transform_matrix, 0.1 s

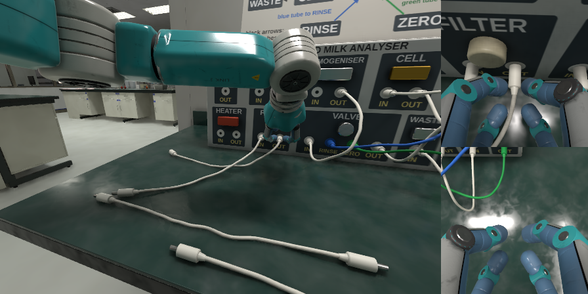R 449 -368 229, 57 0 -82, -57 -71 -40, 22, tips 0 -18 123, 18 0 123, 0 18 123, -18 0 123. L 637 32 78, 74 3 -67, 50 -69 52, 23, tips 0 18 123, 17 0 123, 0 -19 123, -18 0 123. Base. Head 19 19. Camera 166 30 193, 89 31 -33, 32 -95 0
right matrix: 0.584 -0.574 0.573 0.449 -0.702 -0.712 0.002 -0.368 0.408 -0.404 -0.819 0.229; gripper: 0.022; thumb: 0.000 -0.018 0.123; index: 0.018 0.000 0.123; middle: 0.000 0.018 0.123; ring: -0.018 0.000 0.123
left matrix: 0.447 0.503 0.740 0.637 0.727 -0.686 0.028 0.032 0.522 0.525 -0.672 0.078; gripper: 0.023; thumb: 0.000 0.018 0.123; index: 0.017 0.000 0.123; middle: 0.000 -0.019 0.123; ring: -0.018 0.000 0.123
base: 0.000 0.000 0.000
head: 0.331 0.331

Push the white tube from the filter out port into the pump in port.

right matrix: 0.584 -0.574 0.574 0.449 -0.702 -0.712 0.002 -0.368 0.408 -0.404 -0.819 0.229; gripper: 0.023
left matrix: 0.447 0.503 0.740 0.633 0.726 -0.687 0.029 0.031 0.523 0.524 -0.672 0.085; gripper: 0.022; thumb: 0.000 0.017 0.123; middle: 0.000 -0.018 0.123
